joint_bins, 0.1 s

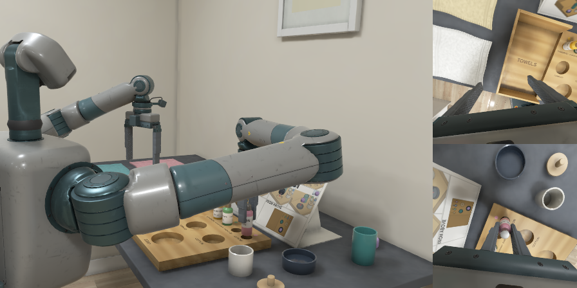R joints 103 36 -96 100 -80 90 -19, 613 -181 893, 0 0 -100, -99 14 0, 31. L joints 94 42 -67 96 96 -115 56, 608 268 994, 0 0 -100, 0 -100 0, 128. Torso joints 556. Base. Camera -366 -827 1324, 77 61 -18, 62 -78 3

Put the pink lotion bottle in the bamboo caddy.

127 128 128 129 127 127 129 50 128 128 128 128 128 128 128 255 128 128 128 128
